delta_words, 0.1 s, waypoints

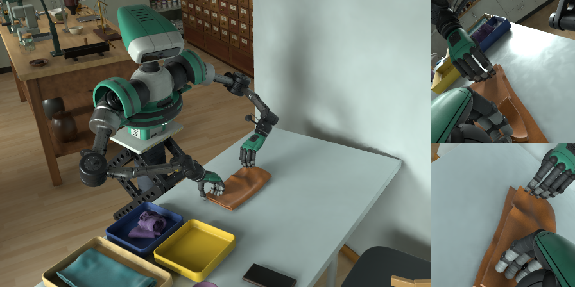R -86 1055 1546, 2 100 3, 70 -4 71, 32, tips 15 23 125, 21 70 125, 4 70 125, -13 71 121, -28 73 109. L 76 1031 1726, -12 99 -12, 69 17 70, 0, tips 14 -46 121, 20 -59 125, 4 -56 124, -12 -52 122, -28 -55 109. Base. Camera 1075, -3 47 88, 100 6 0

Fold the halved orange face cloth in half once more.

R down 1 tipaway 0 close 3t500502500i500498500m500498500r500498500l500497500 L left 1t504482491i500514495m501506497r500499500l500499500 B500500500
